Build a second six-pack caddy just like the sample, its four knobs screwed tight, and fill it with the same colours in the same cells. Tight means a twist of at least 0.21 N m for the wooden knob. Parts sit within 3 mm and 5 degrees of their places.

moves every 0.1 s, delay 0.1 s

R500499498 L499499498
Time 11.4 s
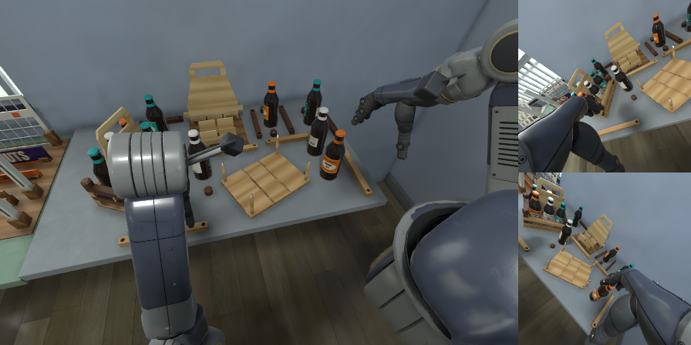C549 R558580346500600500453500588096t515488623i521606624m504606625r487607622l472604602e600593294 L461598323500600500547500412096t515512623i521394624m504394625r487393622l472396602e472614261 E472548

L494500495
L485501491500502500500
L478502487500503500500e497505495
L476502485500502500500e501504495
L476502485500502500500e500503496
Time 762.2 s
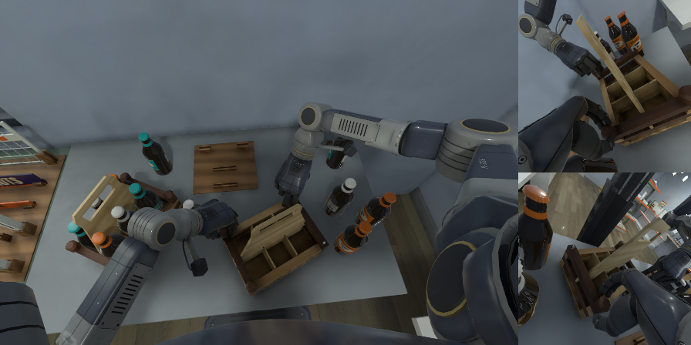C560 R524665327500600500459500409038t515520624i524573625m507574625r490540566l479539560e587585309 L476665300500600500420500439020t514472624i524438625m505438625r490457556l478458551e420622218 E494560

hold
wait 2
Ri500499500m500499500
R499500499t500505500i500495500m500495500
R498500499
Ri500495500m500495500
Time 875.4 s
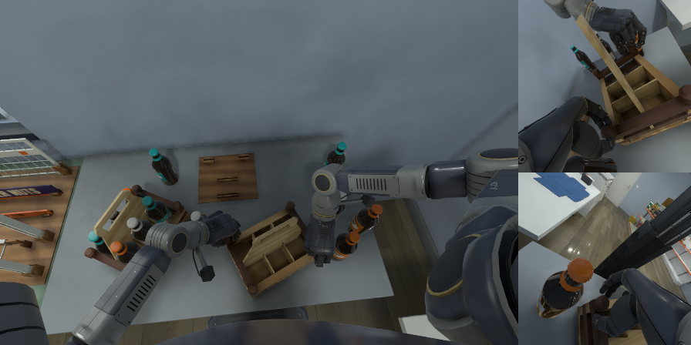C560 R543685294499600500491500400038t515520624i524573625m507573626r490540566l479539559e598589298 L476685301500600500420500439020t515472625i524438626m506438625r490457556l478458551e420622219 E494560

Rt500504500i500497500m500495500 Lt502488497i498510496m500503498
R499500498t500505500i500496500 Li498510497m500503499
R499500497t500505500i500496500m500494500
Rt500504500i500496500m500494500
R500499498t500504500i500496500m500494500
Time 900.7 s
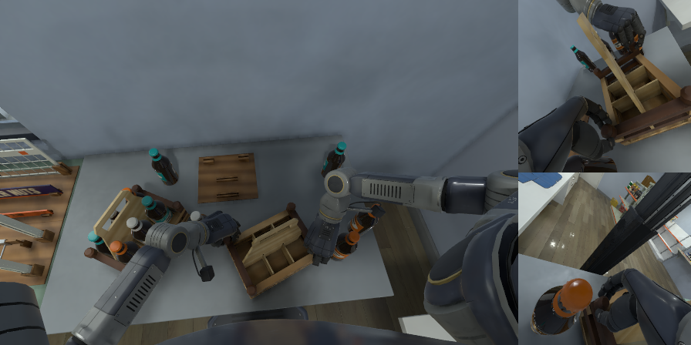C560 R543685292499600499461499408019t514530624i524564625m507565625r490540561l479540554e605592287 L476685301500600500420500439020t515472625i525437626m506438625r490457556l478458551e420622219 E494560

R500499499501515500500t504519494r500501497l500500498e508498487
R499499499501516500500
R499499499500516500500
R499499499500516500500r500501498l500501499
R499499499500515500500
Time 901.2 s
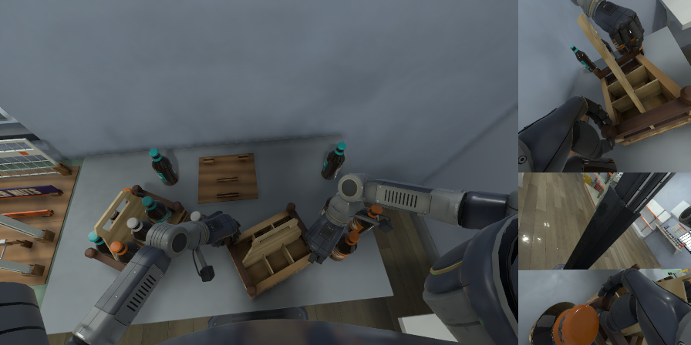C560 R543685292499600500438499422019t515530624i524565625m507564625r490541558l479540552e608592280 L476686301500600500420500439020t515472625i525438626m506438625r490457556l478458551e420623219 E494560

R499499499500515500500
R499499499500516500500
R500500499500516500500r500501499l500501500e507499484
R500500499500515500500
R500499499501515500500
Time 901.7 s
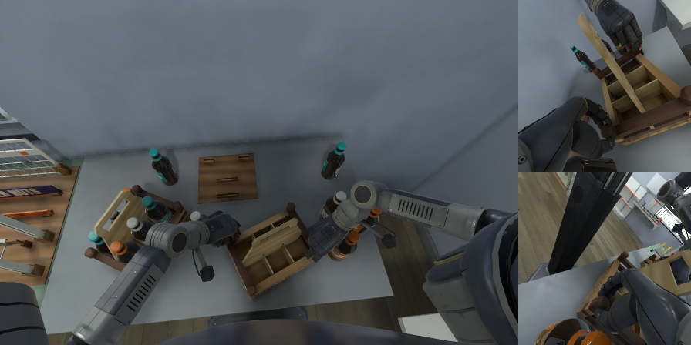C560 R543685292499600500417499444019t515530624i524565625m507564625r490542556l478541551e612592271 L476685301500600500420500440020t515472625i525438626m506438625r490457556l478458551e420623219 E494560

R500499499501516500500
R500499499500516500500
R499499499500515500500
R499499499500515500500
R499499499500516500500
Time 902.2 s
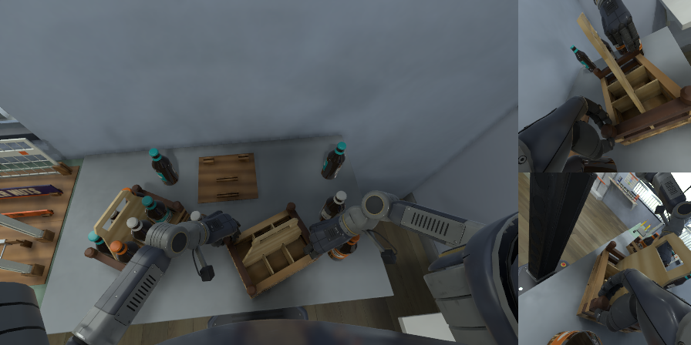C560 R543685292499600500404499473019t515530624i524565625m507564625r490543556l478541551e615592259 L476685301500600500420500439020t515472625i525438626m506438625r490457556l478458551e420623219 E494560

R499499499500516500500
R499499499500515500500e502497486
R499499499500515500500e502497487
R499499499500516500500e501498485
R499499499501516500500
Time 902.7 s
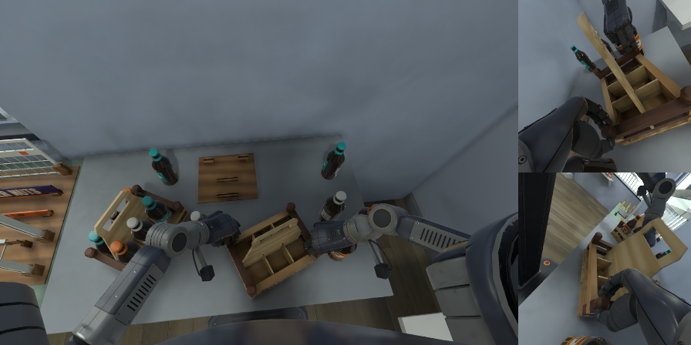C560 R543685292499600500400499502019t516530624i524565625m507564625r490543556l478541551e615592250 L476685301500600500420500439020t515472625i525438626m506438625r490457556l478458551e420623219 E494560

R499499499501516500500
R499499499500515500500e502496491
R500499499500514500500e500499488
R500499499500509500500e498502488
hold
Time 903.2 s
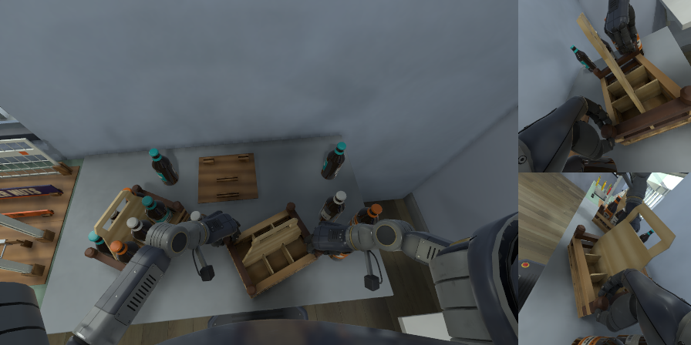C560 R543685292499600500405499530019t515530624i524564625m507564625r490543556l478541551e615591243 L476685301500600500420500439020t515472625i524438626m506438625r490457556l478458551e420623219 E494560

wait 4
R500498499
hold
hold
Rt501515496i499492498m499493498
Rt500505499i500497499m500498499
Rt500499500i500501500m500501500
Rt500498500i500502500m501502500
Rt500497500i499503500m500503500
Rt500496500i500504500m500504500
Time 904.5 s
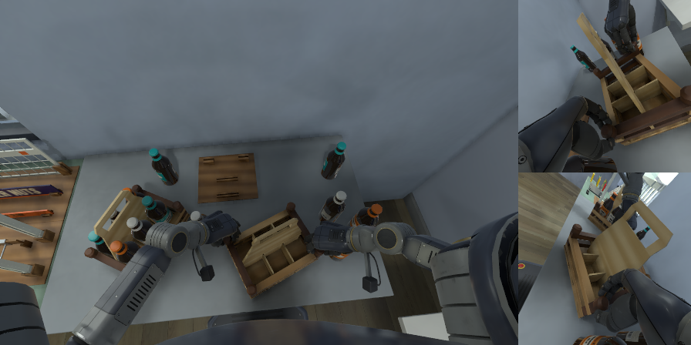C560 R543685293499600500405499531023t515528625i524566625m506566625r490543556l478541551e615591243 L476685301500600500420500439020t515472625i525438626m506438625r490457556l478458551e420623219 E494560

Rt500493500i500506500m500507500r500498504l500499501
Rr500499504l501498505
Rr500498507l500499504
Rl500499503
R499500499500497499500r500500504l500500502
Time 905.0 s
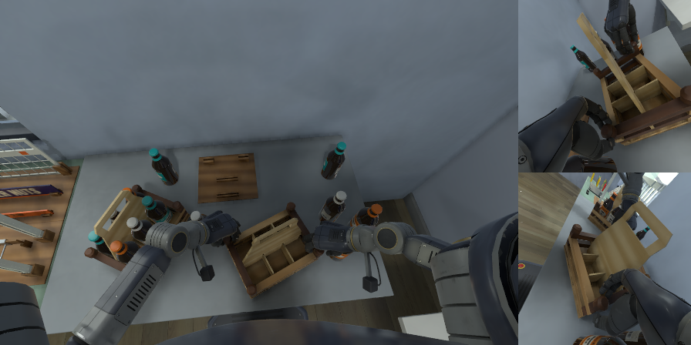C560 R543685293499600500405499531037t515521625i524573625m507573625r490541560l478540555e615591243 L476685301500600500420500439020t515472625i525438626m506438625r490457556l478458551e420623219 E494560

R500500499500484499500r500500502e502499519
R500500499500469500500r500500502l501500502e502499532
R500499500500462501500r500500502e499501539
R499499500500461500500l500500502e496502542
R499499499500461500500r500500501l500500502e493501543
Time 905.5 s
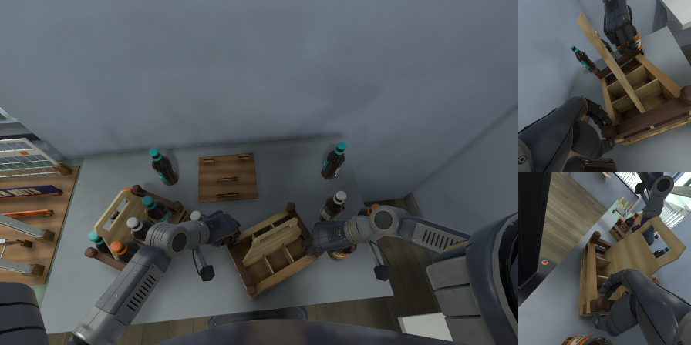C560 R543685293499600500400499492038t515520625i524573625m507573625r490540565l479539558e616591255 L476685301500600500420500439020t515472625i525438626m506438625r490457556l478458551e420623219 E494560

R499499498500461500500e490501544
R499500499500461500500e487500545
R500500500500461500500e483499545
R500500499500461500500e480498543
R499500499500461500500
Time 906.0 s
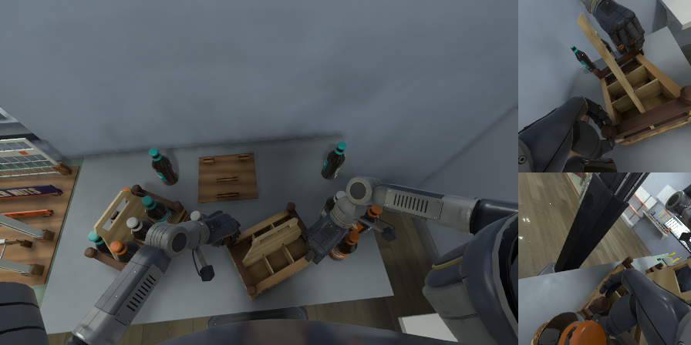C560 R543685293499600500438499422038t515520625i524573625m507573625r490540566l479539560e607591283 L476685301500600500420500439020t515472625i525438626m506438625r490457556l478458551e420623219 E494560

R499500499500461500500
R500499499500464499500
R500499499501478499500
hold
R500500499500499500500
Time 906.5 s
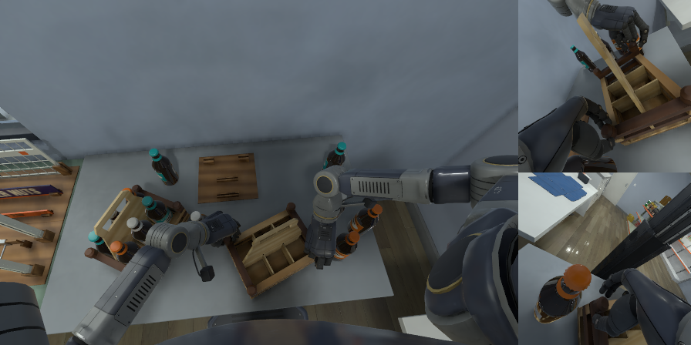C560 R543685292500600500490500400038t515520625i524573625m507573625r490540566l479539560e599590296 L476685301501600500420500440020t515472625i525438626m506438625r490457556l478458551e420622219 E494560

hold
hold
hold
hold
Rt500506500i500495500m500495500
hold
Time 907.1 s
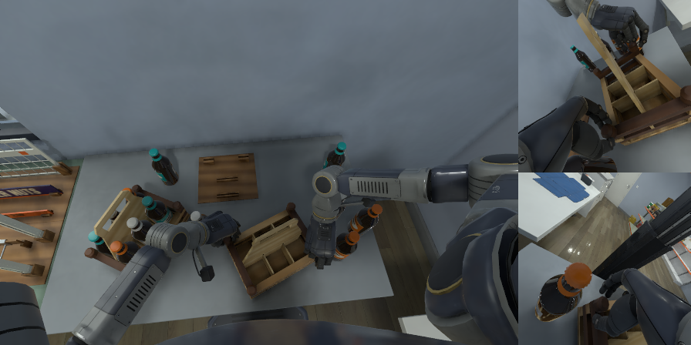C560 R543685293500600499491499400038t515520625i524573625m507573625r490540566l479539560e598591296 L476685301500600500420500439020t515472625i525438626m506438625r490457556l478458551e420622219 E494560

Ri500495500m500495500
Rt500505500i500495500m500495500
Rt500505500i500495500m500495500
Rt500505500i500495500m500495500
Rt500500499i500495500m499500500
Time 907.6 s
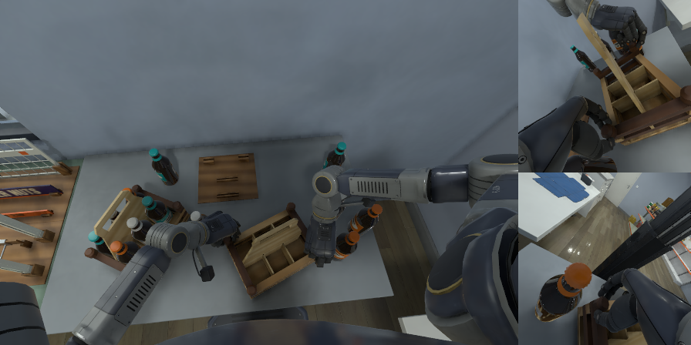C560 R543685292500600499491499400022t515527625i524564626m507566626r490540566l479539560e598591296 L476685301500600500420500439020t515472625i525438626m506438625r490457556l478458551e420622219 E494560

Rt500506498i499498499m499497498
Rt501514496i499495498m499494497r500500497l500500498
Rt501519494i499493497m500491496
R499499499500504500500t501518495m500491497r500500497l501500497e502498499
R499499498500510500500i499492498r500500497e507498494
R500499498500514500500r500500497l501501498
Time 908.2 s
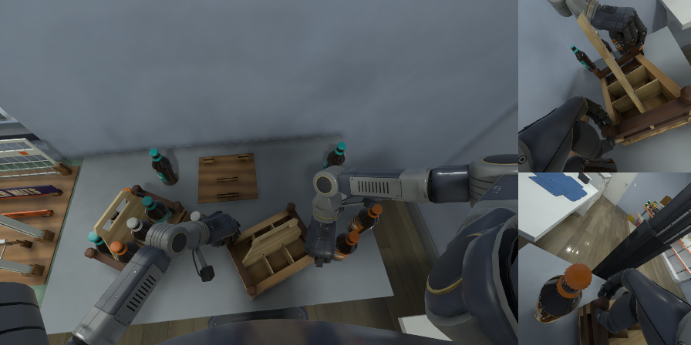C560 R543685292500600499484499401019t515530624i524563625m506565625r490540562l479539557e600590295 L476685301500600500420500439020t515472625i525438626m506438625r490457556l478458551e420622219 E494560

R500499498500516500500t502517495r500500497l500500498
R499499499500516500500
R500499499500516500500t503519494m500490496r500500497l500500498
R500499499501516500500i498492497l500501498
R500499499501516500500r500501497l500501498
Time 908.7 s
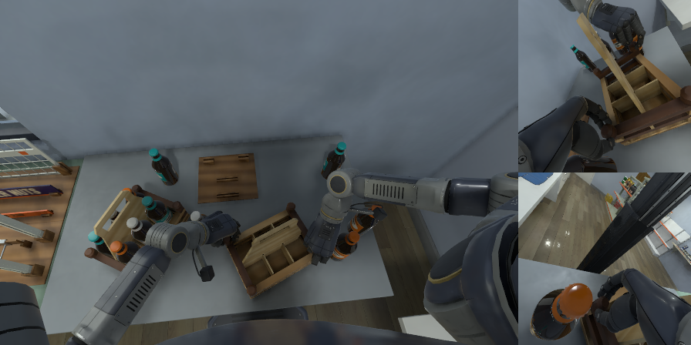C560 R543685292499600499458499409019t515530624i524563625m506565625r490540559l479540554e604591288 L476685301500600500420500439020t515472625i525438626m506438625r490457556l478458551e420622219 E494560

R500499499500515500500l500501498e509499486
R500498499500515500500e508498487
R500498499500516500500r499501499l500501499e508499485
R499499499500516500500
R499499498501516500500
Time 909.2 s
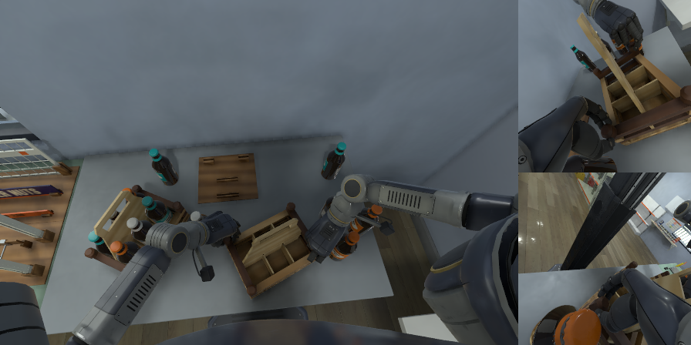C560 R543685292499600499433499426019t515530624i524563625m507565625r490542556l478541551e609591280 L476685301500600500420500439020t515472625i524438626m506438625r490457556l478458551e420622219 E494560

R500498498501516500500
R500499498500515500500
R499499499500515500500
R499499499500516500500
R499499499500516500500
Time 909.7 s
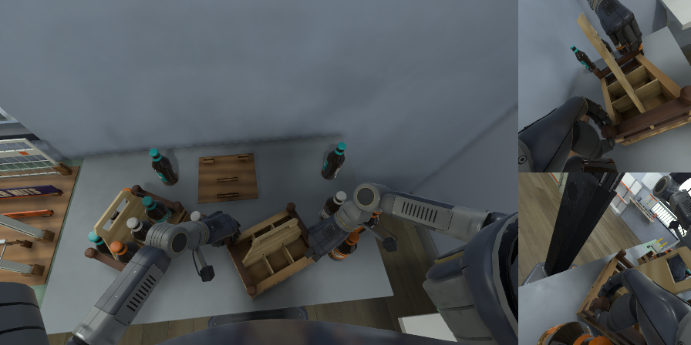C560 R543685292499600500414499449019t515529624i524563625m507565625r490542556l478542551e612592269 L476685301500600500420500439020t515472625i525438626m506438625r490457556l478458551e420623219 E494560

R499499499500515500500
R499499499500515500500e505497486
R499499499500516500500
R499498499500516500500
R499498499500516499500
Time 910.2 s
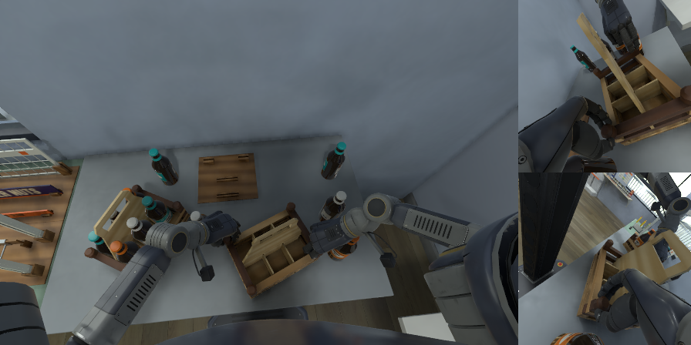C560 R543685292499600500403499477019t515529624i524563625m507565625r490542556l478542551e615592260 L476685301500600500420500439020t515472625i524438626m506438625r490457556l478458551e420623219 E494560

R500499499501516499500
R500499499501516500500
R500498499500515500500
R499498499500515500500
R499498499500516500500
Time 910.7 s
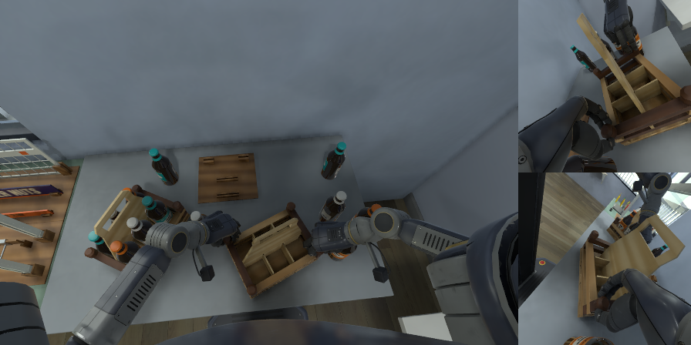C560 R543685292500600500400499509019t515529624i524563625m507565625r490542556l478542551e616591249 L476685301500600500420500439020t515472625i525438626m506438625r490457556l478458551e420623219 E494560

R499498499500516500500
R500498499500515500500
R500498499500512500500
hold
hold
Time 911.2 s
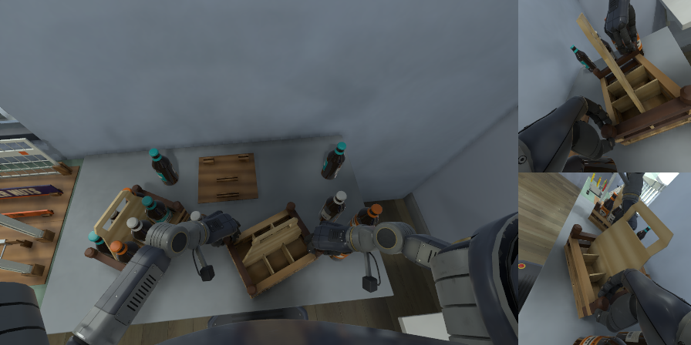C560 R543685293499600500405499532019t515529624i524563625m507565625r490542556l478542551e615591243 L476685301500600500420500439020t515472625i525438626m506438625r490457556l478458551e420623219 E494560

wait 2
Rt501515496i499494498m499493498r500501500
Rt500505499i500498499m500498499
Rt500499500i500501500m500501500r500499500
Rt500498500i500502500m500502500r500499500
Rt500497500i500503500m500503500
Rt500496500i500504500m500504500
Rt500493500i500507500m500506500r500499504l501498502
